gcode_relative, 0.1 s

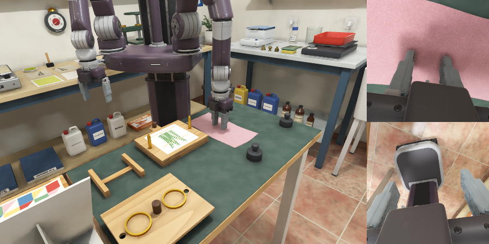R 328 -121 160, 0 0 -100, 0 -100 0, 94. L 203 358 19, 0 0 -100, -56 -83 0, 40. Base. Camera 1038 473 490, -83 -28 -48, -29 96 -5

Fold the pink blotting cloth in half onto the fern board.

T2 G91 G1 X0.3 Y-0.5 Z-1.9
